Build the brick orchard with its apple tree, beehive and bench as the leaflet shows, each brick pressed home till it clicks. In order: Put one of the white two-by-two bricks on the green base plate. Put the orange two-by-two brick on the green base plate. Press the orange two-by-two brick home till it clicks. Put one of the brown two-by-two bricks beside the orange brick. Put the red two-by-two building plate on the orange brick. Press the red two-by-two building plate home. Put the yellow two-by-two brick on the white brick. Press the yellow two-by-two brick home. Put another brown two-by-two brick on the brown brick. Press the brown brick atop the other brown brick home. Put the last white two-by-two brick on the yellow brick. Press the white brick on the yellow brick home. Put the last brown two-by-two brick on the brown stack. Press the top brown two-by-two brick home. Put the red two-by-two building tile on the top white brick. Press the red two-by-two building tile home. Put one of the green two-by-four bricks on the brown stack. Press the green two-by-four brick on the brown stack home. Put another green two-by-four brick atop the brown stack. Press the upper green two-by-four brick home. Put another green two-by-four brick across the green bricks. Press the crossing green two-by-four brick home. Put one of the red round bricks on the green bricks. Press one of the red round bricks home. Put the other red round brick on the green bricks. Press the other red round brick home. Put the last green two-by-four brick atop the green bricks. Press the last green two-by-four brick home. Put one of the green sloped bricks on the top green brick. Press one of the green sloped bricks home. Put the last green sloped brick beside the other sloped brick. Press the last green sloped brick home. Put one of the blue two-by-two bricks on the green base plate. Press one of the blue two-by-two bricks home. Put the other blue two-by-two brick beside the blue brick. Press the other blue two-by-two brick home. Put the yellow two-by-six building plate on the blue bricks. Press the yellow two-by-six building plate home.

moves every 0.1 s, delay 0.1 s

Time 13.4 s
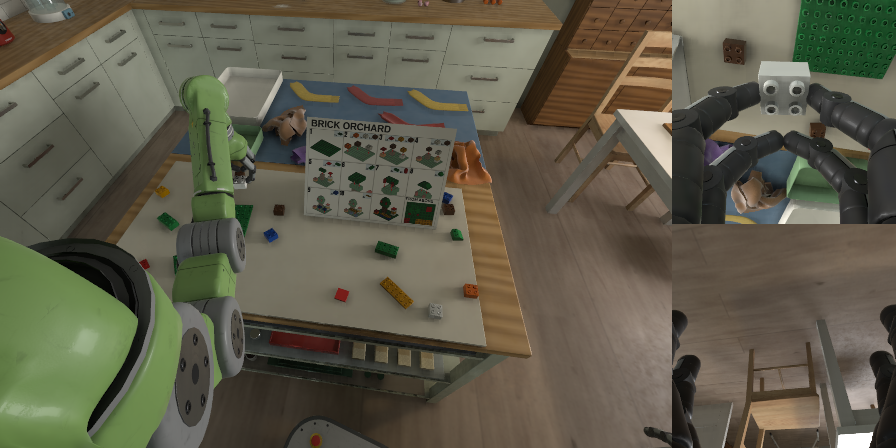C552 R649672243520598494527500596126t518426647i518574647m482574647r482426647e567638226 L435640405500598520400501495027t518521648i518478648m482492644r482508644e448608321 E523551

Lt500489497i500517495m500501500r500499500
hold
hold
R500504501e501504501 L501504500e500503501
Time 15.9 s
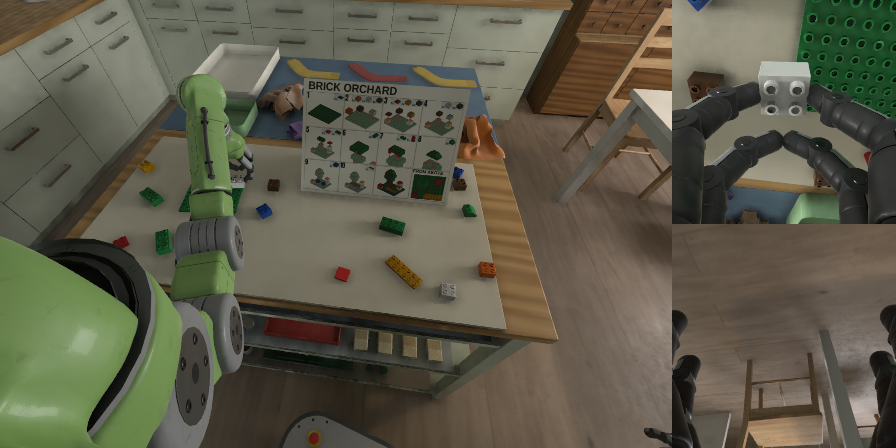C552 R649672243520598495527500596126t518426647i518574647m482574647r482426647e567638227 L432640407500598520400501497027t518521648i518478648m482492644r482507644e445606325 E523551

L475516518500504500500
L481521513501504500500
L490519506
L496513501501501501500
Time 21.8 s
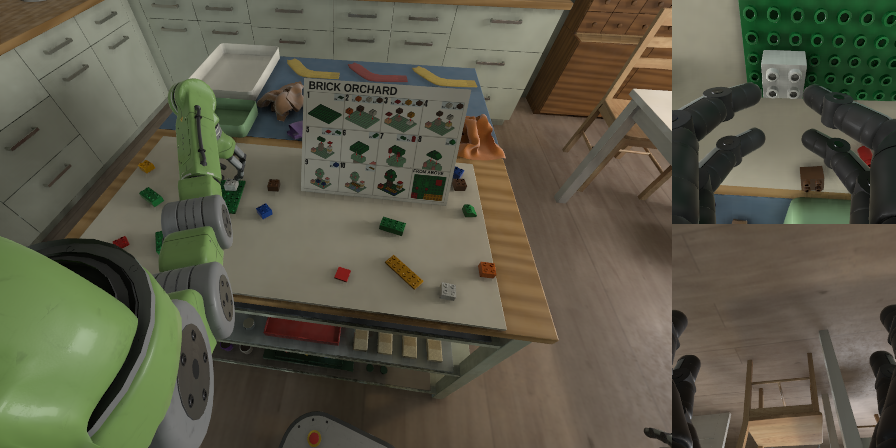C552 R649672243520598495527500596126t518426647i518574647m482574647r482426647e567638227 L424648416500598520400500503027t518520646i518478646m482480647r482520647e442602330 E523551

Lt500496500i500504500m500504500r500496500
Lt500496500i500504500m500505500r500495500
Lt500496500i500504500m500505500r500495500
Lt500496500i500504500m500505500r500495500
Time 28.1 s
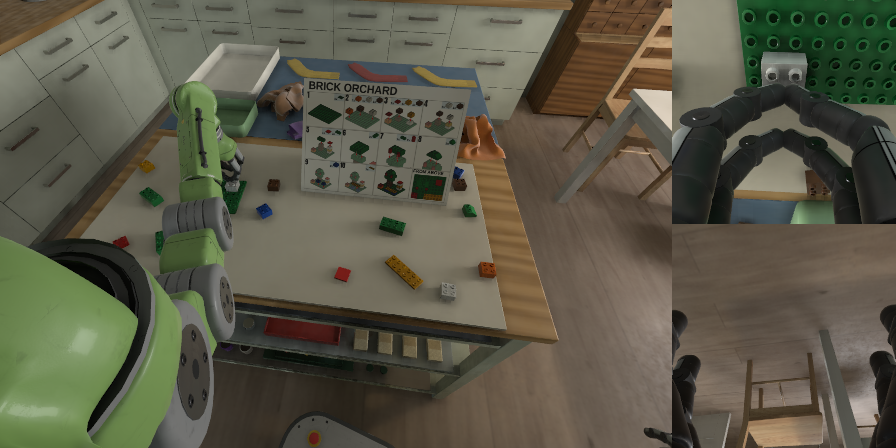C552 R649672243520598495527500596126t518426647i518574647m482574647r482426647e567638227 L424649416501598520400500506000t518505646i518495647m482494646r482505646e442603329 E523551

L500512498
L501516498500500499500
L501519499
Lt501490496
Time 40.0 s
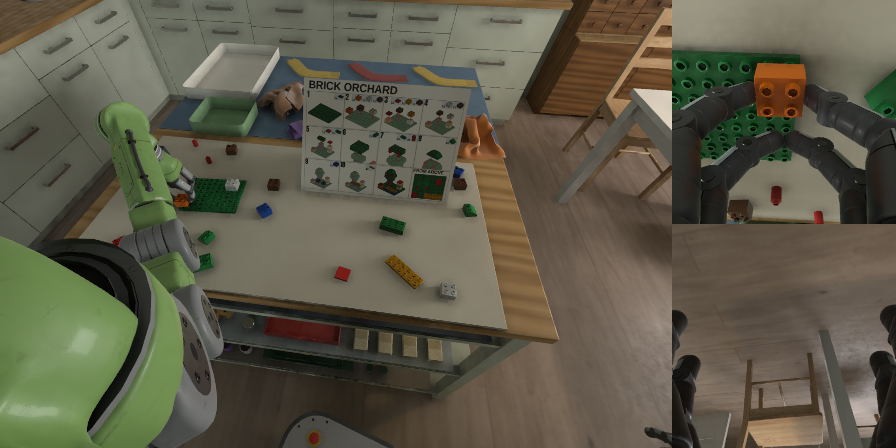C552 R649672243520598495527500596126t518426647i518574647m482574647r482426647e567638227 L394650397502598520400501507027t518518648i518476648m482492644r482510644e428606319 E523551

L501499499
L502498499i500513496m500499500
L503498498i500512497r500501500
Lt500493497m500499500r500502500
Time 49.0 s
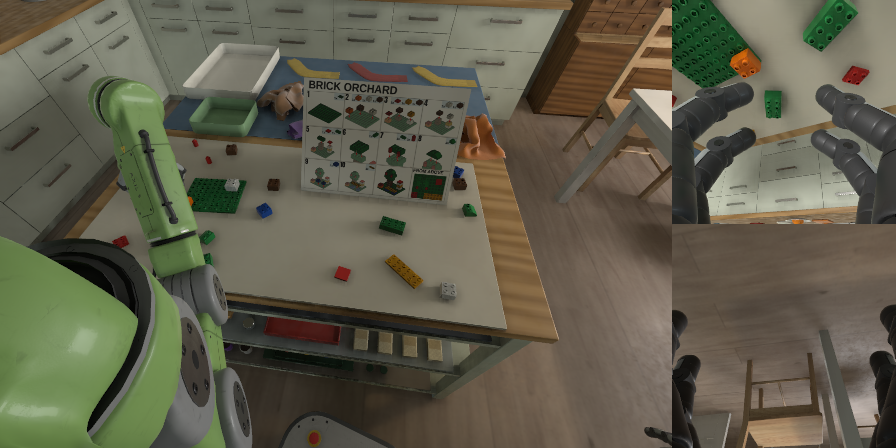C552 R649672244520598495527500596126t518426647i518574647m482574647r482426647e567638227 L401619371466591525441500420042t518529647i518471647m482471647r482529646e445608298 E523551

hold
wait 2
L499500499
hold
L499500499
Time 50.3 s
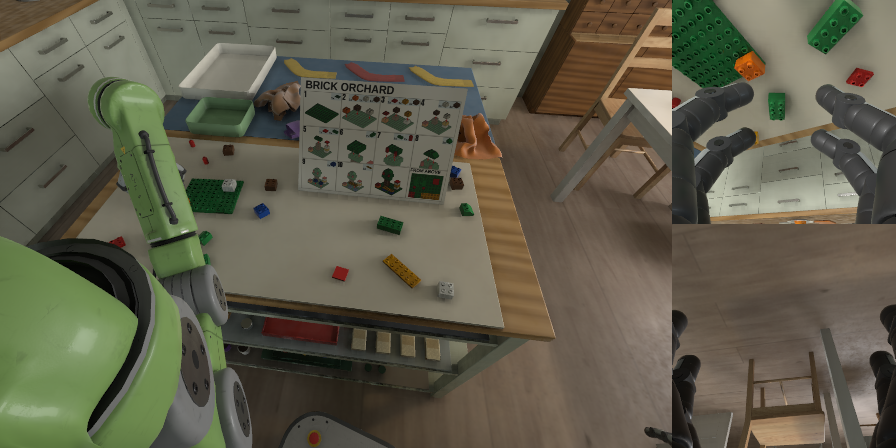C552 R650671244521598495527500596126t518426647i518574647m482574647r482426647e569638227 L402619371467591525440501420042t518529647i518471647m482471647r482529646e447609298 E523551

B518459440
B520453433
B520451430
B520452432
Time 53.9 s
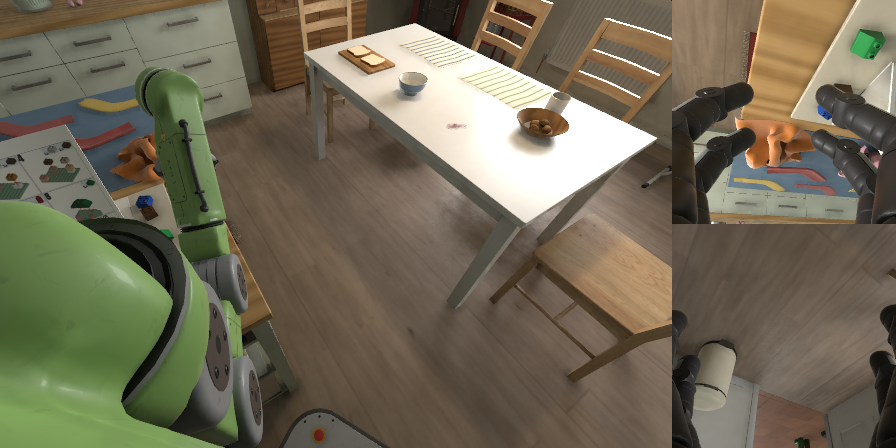C552 R649672221519598492541500591126t518426647i518574647m482574647r482426647e566638217 L424619384471591530429500430042t518529647i518471647m482471647r482529646e456609306 E531552

E621502
E600501
E566501
hold
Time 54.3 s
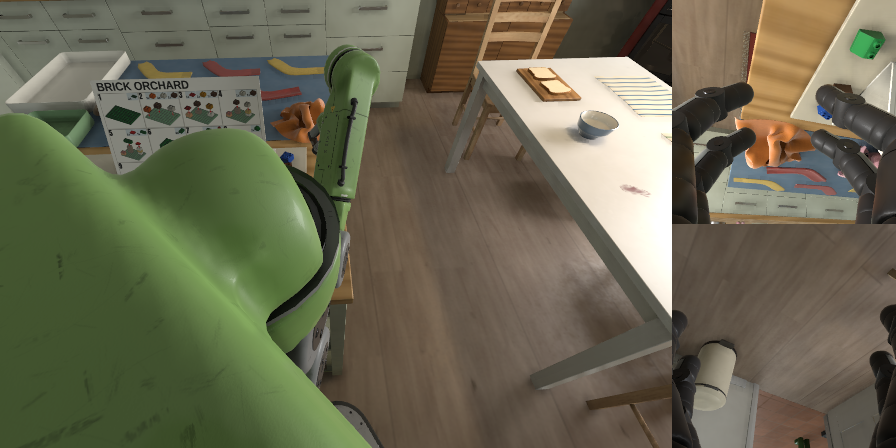C552 R626672151513598484580500560126t518426647i518574647m482574647r482426647e551637188 L508619403489591540404500473042t518529647i518471647m482471647r482529646e498608318 E560552

hold
hold
hold
hold
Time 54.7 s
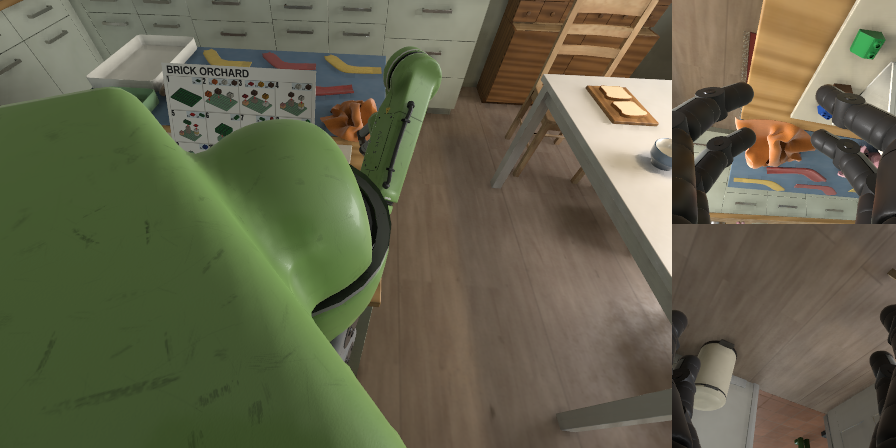C552 R615672136511598482587500550126t518426647i518574647m482574647r482426647e546637182 L528619401494591542401500484042t518529647i518471647m482471647r482529646e508608318 E567552

hold
L496501504500495500500
L491504510500489500500
L485508518500479500500
L479512525501471500500
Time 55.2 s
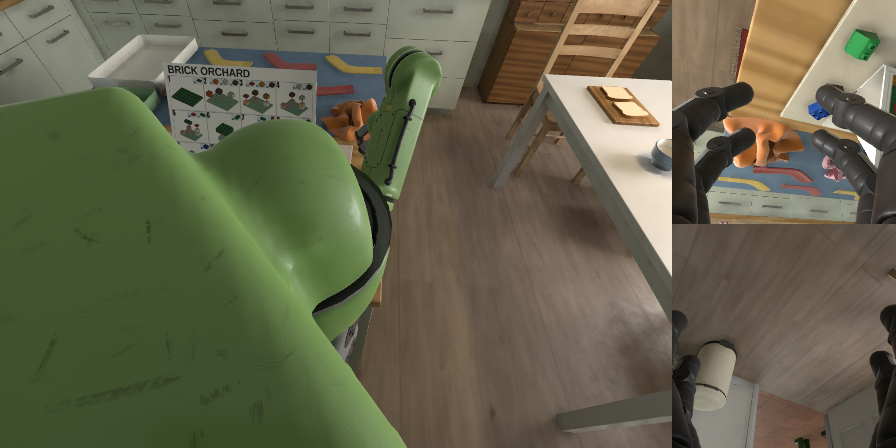C552 R615672136511598482587500550126t518426647i518574647m482574647r482426647e546637182 L525621405487591539405500468042t518529647i518471647m482471647r482529646e509607321 E567552

L476513530501466500500
L474514532501464500500
L473515533501464501500
L474517532502464501500
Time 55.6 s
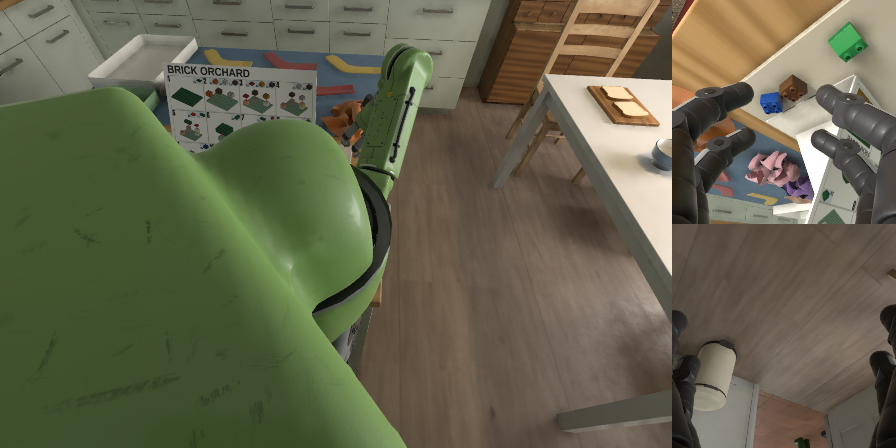C552 R615672136511598482587500550126t518426647i518574647m482574647r482426647e546637182 L514627418468591528433499426042t518529647i518471647m482471647r482529646e510600333 E567552

L475520531502464501500
L476524528502466501500
L477529521502473501500
L480532513502482500500e494497520
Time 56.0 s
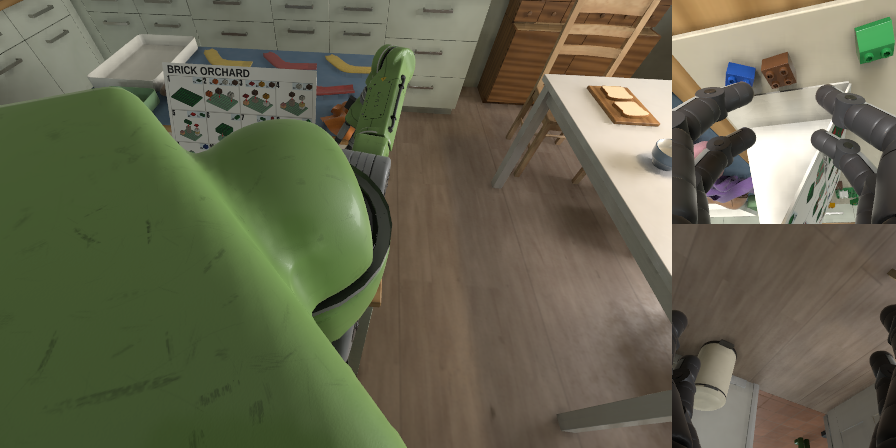C552 R615671136511598482587500550126t518426647i518574647m482574647r482426647e546637181 L503638429457590510475499403042t518529647i518471647m482471647r482529646e510591348 E567552

Re501501500 L484527506501491499500e494507510
L488518502501497499500
L494508500
L498502499
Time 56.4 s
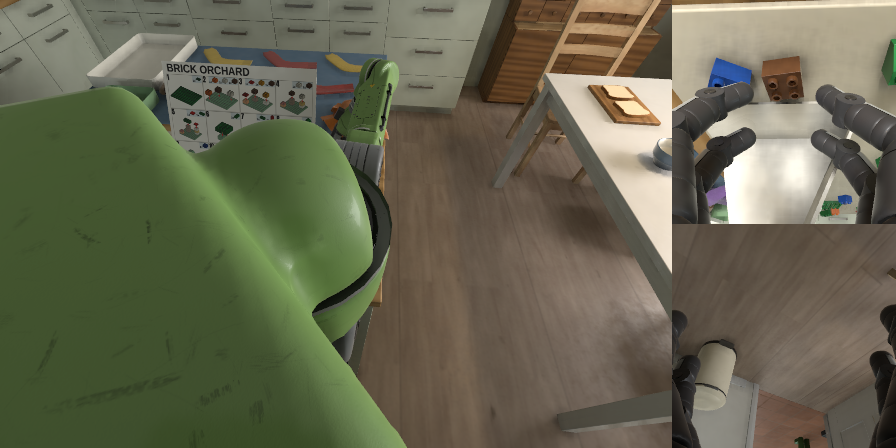C552 R615671136511598482587500550126t518426647i518574647m482574647r482426647e546637182 L498646431457590507483499401042t518529647i518471647m482471647r482529646e508592351 E567552

L500499499
hold
hold
hold
hold
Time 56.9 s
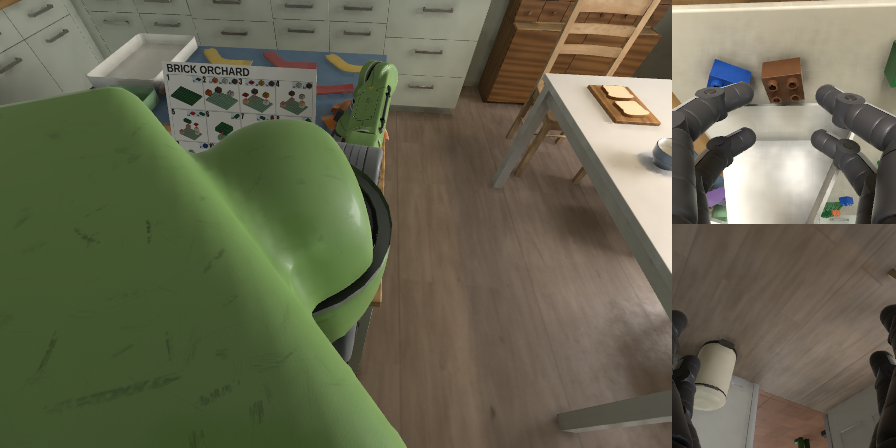C552 R615671136511598482587500550126t518426647i518574647m482574647r482426647e546637182 L498646431457590507483500401042t518529647i518471647m482471647r482529646e508592351 E567552

L500498498
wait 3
L499504500
L499510500501500501500
L497514499
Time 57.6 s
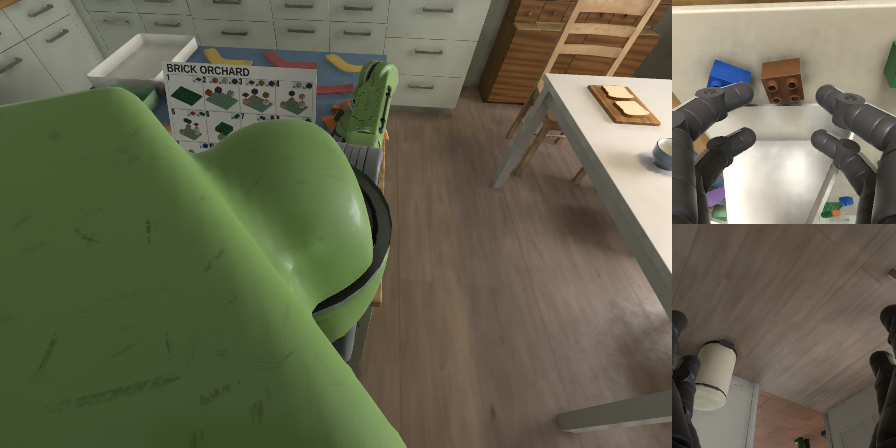C552 R615671136511598482587500550126t518426647i518574647m482574647r482426647e546637182 L498646431457590507483500401042t518529647i518471647m482471647r482529646e508593351 E567552

L495515499
L492511499
L491506498
hold
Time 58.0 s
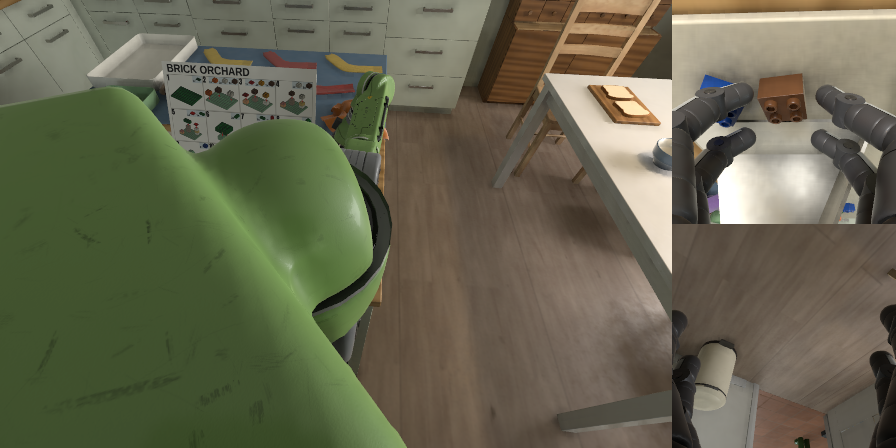C552 R615671136511598482587500550126t518426647i518574647m482574647r482426647e546637182 L496653431456590508483500401042t518529647i518471647m482471647r482529646e507596350 E567552

L497499499500499500500
hold
L499499499500500500500t500496500i500503500m500503500r500497500
Lt500491500i500509500m500509500r500492500
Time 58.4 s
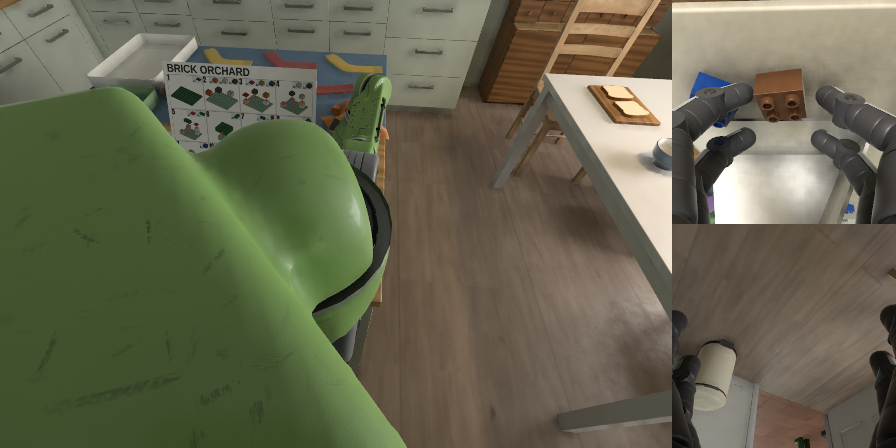C552 R615671136511598482587500550126t518426647i518574647m482574647r482426647e546637182 L495653431456590507484500401042t518529647i518471647m482471647r482529646e507596351 E567552

Lt500487500i500513500m500512500r500488500
L500498499t500494500m500511500r500489500
Lt500494499m500506500r500495500
Lt500496499i500504499
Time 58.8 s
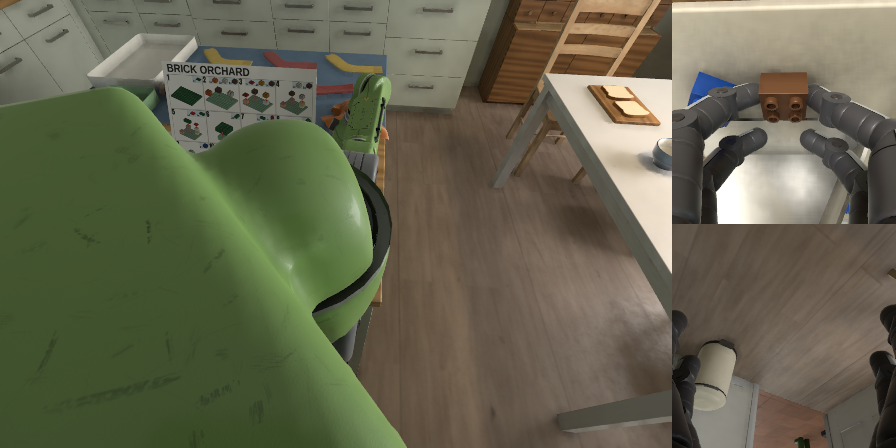C552 R615671136511598482587500550126t518426647i518574647m482574647r482426647e546637182 L495653431456590508483500401025t518520648i518480648m482483647r482518647e507596351 E567552

Lt500492498i500509497m500505498r500495498
Lt500489496i500515494m500510495r500490496
Lt500488495i500517493m500512495r500488495
Lt500488496i500517494
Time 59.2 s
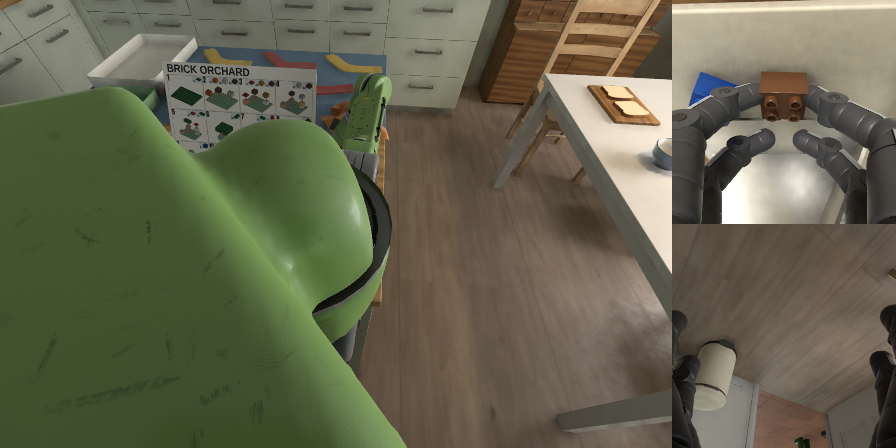C552 R615671136511598482587500550126t518426647i518574647m482574647r482426647e546637182 L495653431456590507483500401022t518518647i518481647m482488645r482513645e507596351 E567552

Lm500504499r500496499
Li500516495
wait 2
Lt500490496i500514495m500500501r500499500
L500497499t500491497i500512496m500498501r500502501
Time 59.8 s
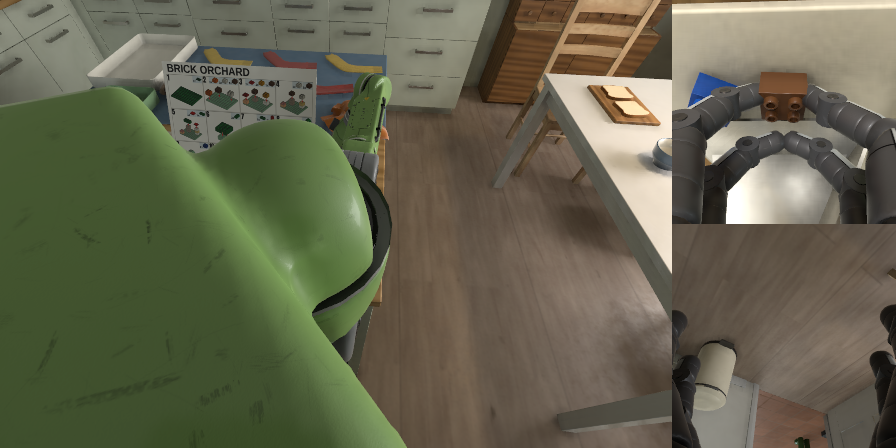C552 R615671136511598482587500550126t518426647i518574647m482574647r482426647e546637182 L495653431456590507483500401021t518517647i518481647m482494643r482507643e507596351 E567552

L501492499t500492498i500511497m500498501
L506484497500501500500m500498501r500503501
L512475493500503500500t500492498i500511497m500498501
L520471484501505501500t500493498i500510497m500497501r500503501
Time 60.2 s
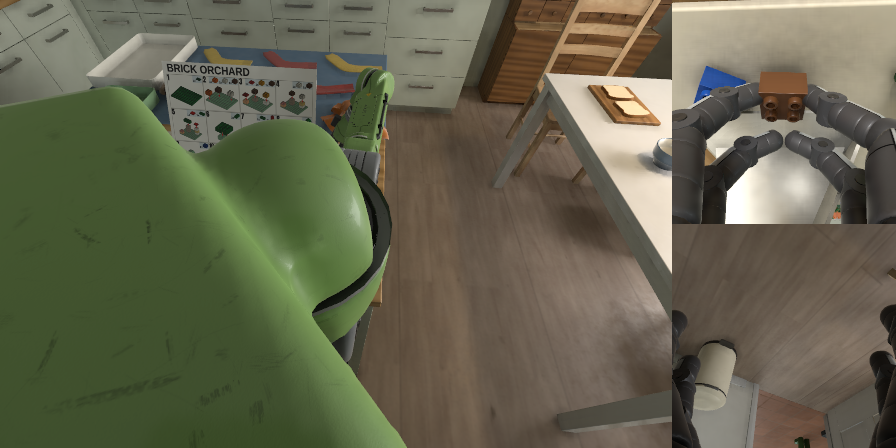C552 R615671136511598482587500550126t518426647i518574647m482574647r482426647e546637181 L498647430456590508481500402023t518518648i518480648m482492644r482510644e508594349 E567552

L529471474501508502500t500494498i500509498m500496501r500503501
L535476466500511503500i500508498r500504501
L539481461500512504500t500494498m500497501
Re500499500 L541485459500512504500e516514466
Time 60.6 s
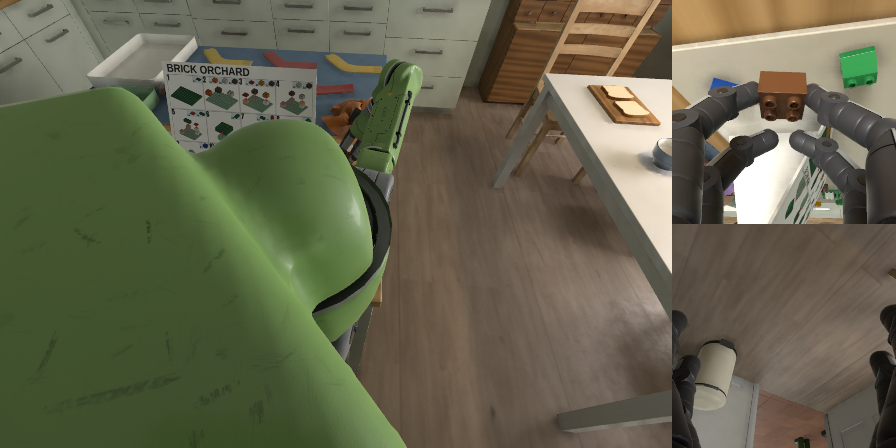C552 R615671136511598482587500550126t518426647i518574647m482574647r482426647e546637182 L512637418455588517467501406026t518519648i518478648m482488645r482513645e513599337 E567552

L542487459500512503500t500492498i500512497m500501500r500499500
L541488460500512503500t500491497i500514496m500503499r500497499
L540490461500512503500t500490496i500515495m500504498r500496499
L533491467501510503500t500490497m500502499
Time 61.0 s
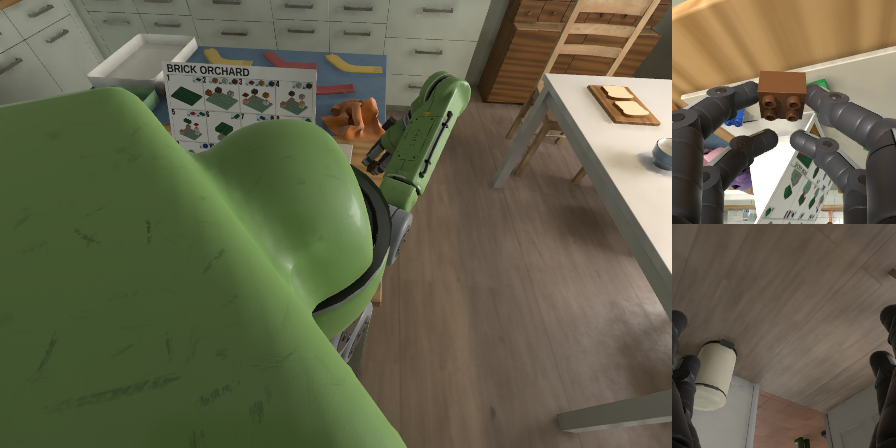C552 R615671136511598482587500550126t518426647i518574647m482574647r482426647e545637182 L529632402455585527450501413027t518519648i518477649m482490645r482511645e519603323 E567552

L524494476500507502500t500491497i500514496r500499500
L514496486t500490497i500515495m500501500r500499500
L505499494499501500500
L500500499
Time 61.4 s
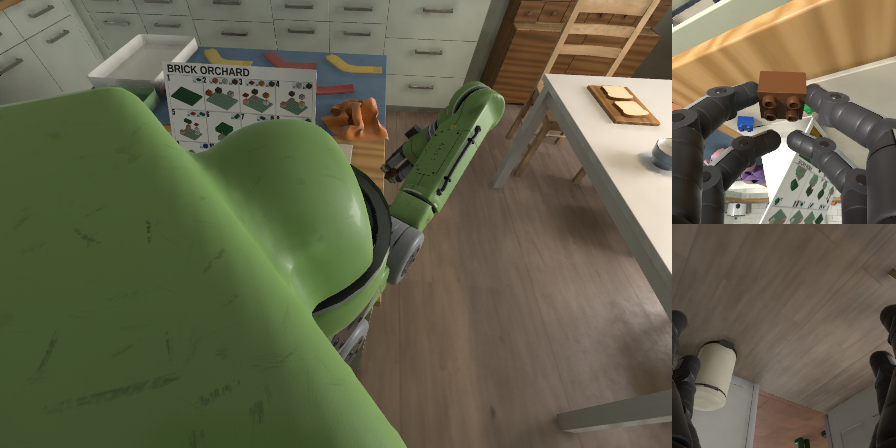C552 R615671136511598482587500550126t518426647i518574647m482574647r482426647e545637182 L536630395455584530445500417027t518520648i518477648m482491644r482510645e520603319 E567552

Lt500491497
Li500514496m500499500r500501500
hold
hold
B495504506
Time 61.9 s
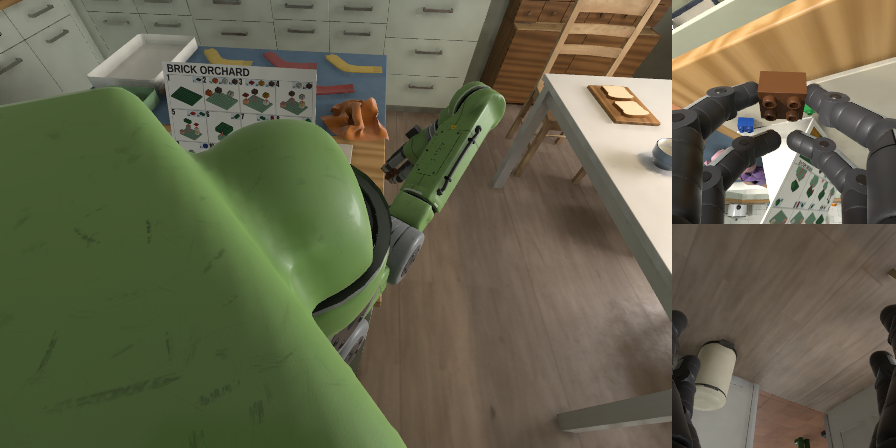C552 R615671136511598482587500550126t518426647i518574647m482574647r482426647e545637182 L536630395456585530445500417027t518520648i518477648m482490644r482510645e520603318 E567552

Lt500490497i500515496m500501500r500499500 B486512517
Li500516495 B475520529
B466528540
B458534548
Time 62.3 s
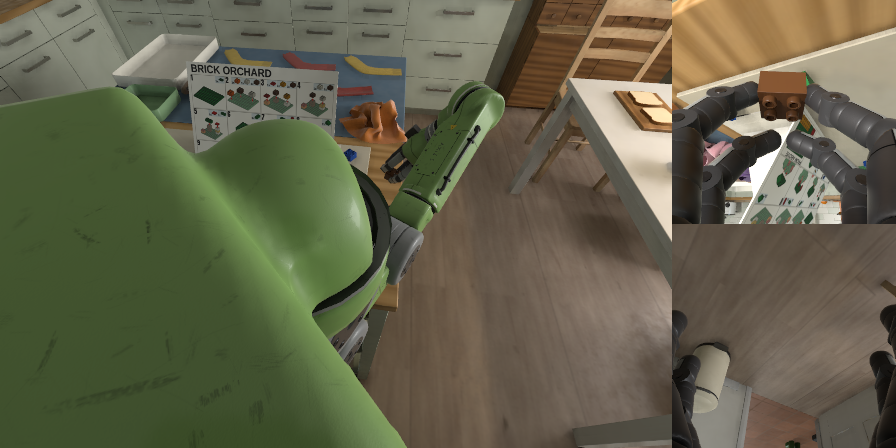C552 R614672137510598483587500550126t518426647i518574647m482574647r482426647e543637183 L535630395455584530445500417027t518520648i518477648m482491644r482510644e518603319 E567552

B453537554
Lt500491497i500514496m500499500r500501500 B450539558
B449539560
B451538557
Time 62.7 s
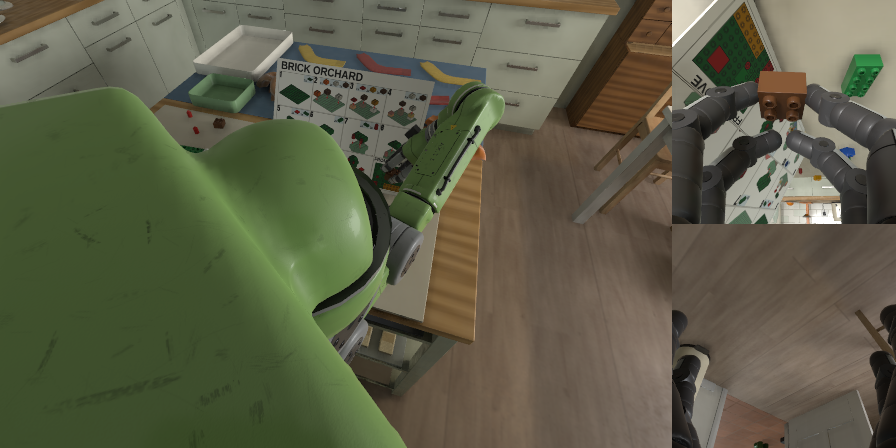C552 R615671136511598482587500550126t518426647i518574647m482574647r482426647e545637181 L536630395456585529445500417027t518520648i518477648m482491644r482510644e520603318 E567552

B455535552
Li500515495 B462531545
Lt500490497m500501500r500499500 B470524536
Li500516495 B479517525
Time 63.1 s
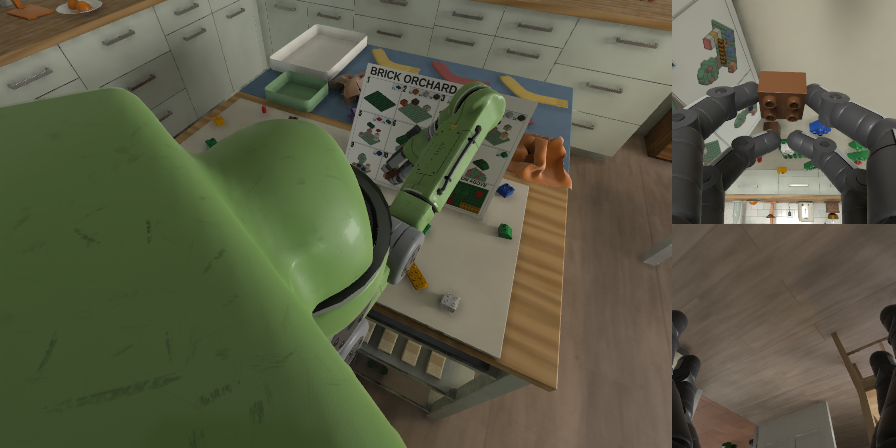C552 R616670136511598482587499550126t518426647i518574647m482574647r482426647e548637181 L537630395456585529445500417027t518520648i518477648m482491644r482510645e523603317 E567552

B489509513
B496506507
B495512512
Lt500491497i500514496m500499500r500501500 B489524524
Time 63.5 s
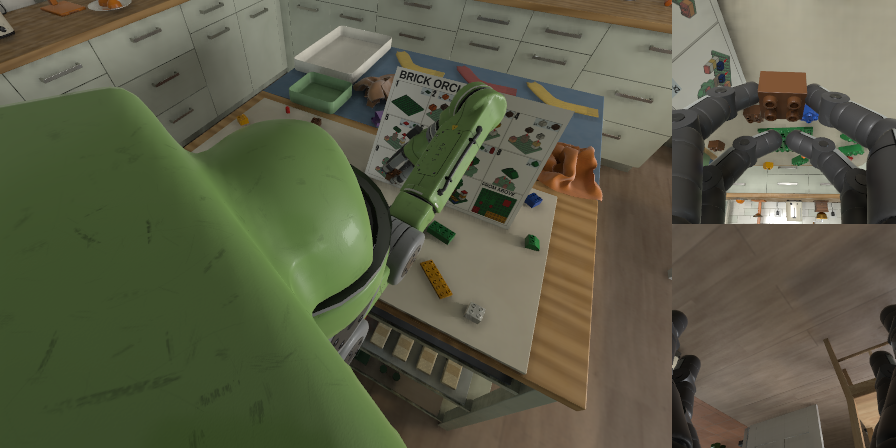C552 R615672137510598483587500550126t518426647i518574647m482574647r482426647e544637183 L536630396455584530444500417027t518520648i518477648m482491644r482510644e519603320 E567552

B482536537
B476546546
B472553553
Lt500490497i500515495m500501500r500499500 B470557557
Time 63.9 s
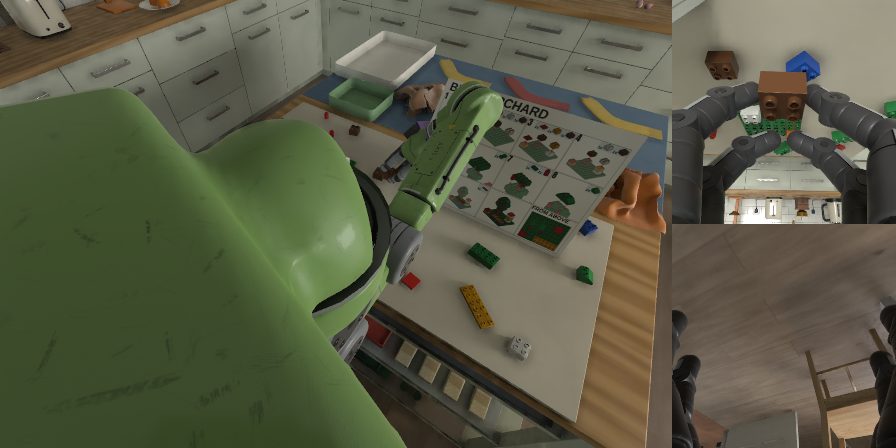C552 R615670136511598482587500550126t518426647i518574647m482574647r482426647e544637182 L535630395455585529445500417027t518520648i518477648m482490644r482510645e520603318 E567552

Li500516495 B470557559
B470555557
Li500515495 B472551554
B476545547
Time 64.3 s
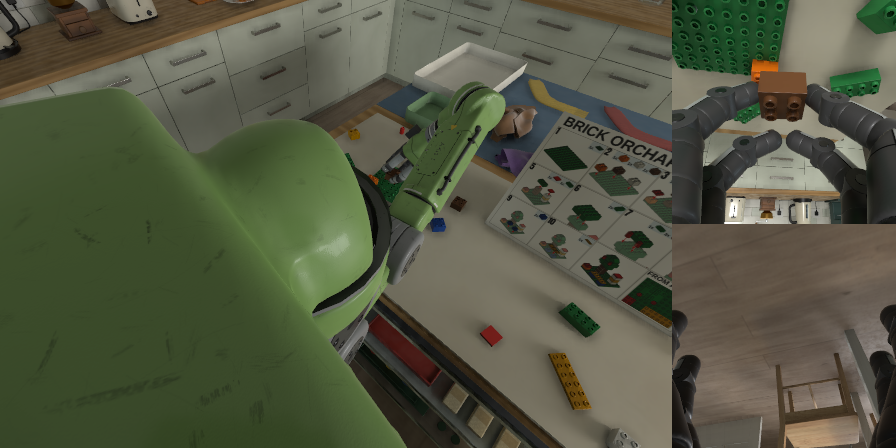C552 R615671136511598482587500550126t518426647i518574647m482574647r482426647e545637181 L536630395456585529445500417027t518520648i518477648m482491644r482510644e520603318 E567552

Lt500491497i500514496m500499500r500501500 B482537538
B487527527
B493514515
hold
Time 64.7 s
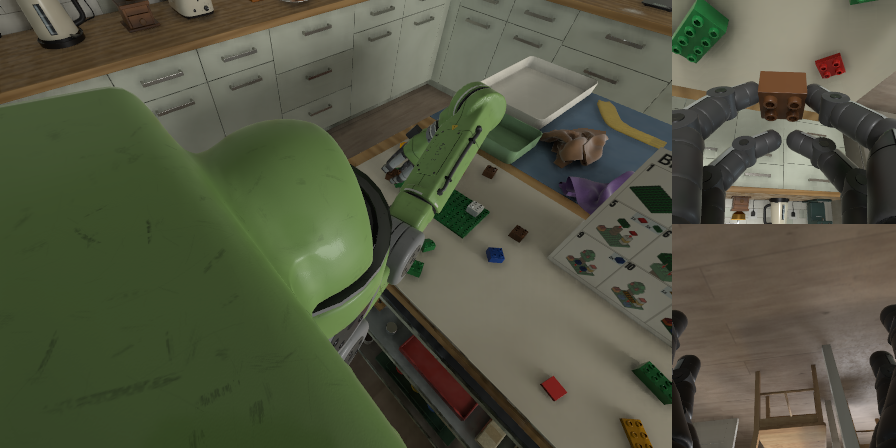C553 R616670135511598482587500550126t518426647i518574647m482574647r482426647e548637180 L537631394456585529444500417027t518520648i518477648m482491644r482510644e522602316 E567552

Lt500490497i500515495
Li500516495m500501500r500499500
hold
hold
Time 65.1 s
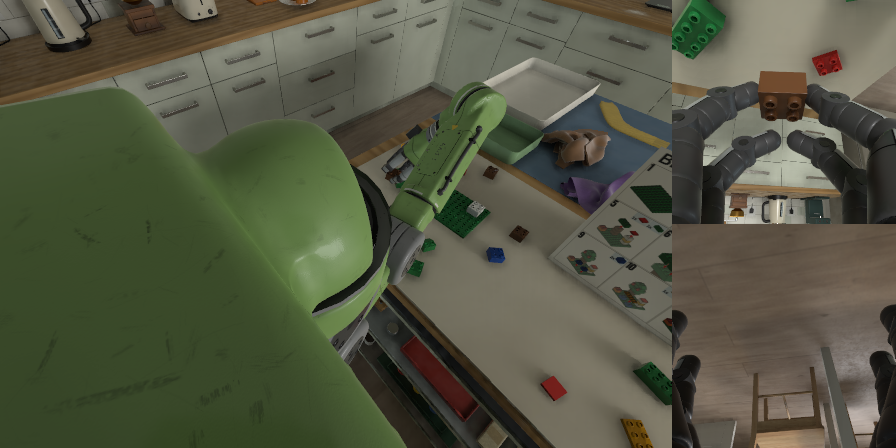C552 R615672137510598482587500550126t518426647i518574647m482574647r482426647e545637183 L536630395455584530445500417027t518520648i518477648m482491644r482510645e520603319 E567552

hold
hold
Li500514496m500499500r500501500
Lt500491497
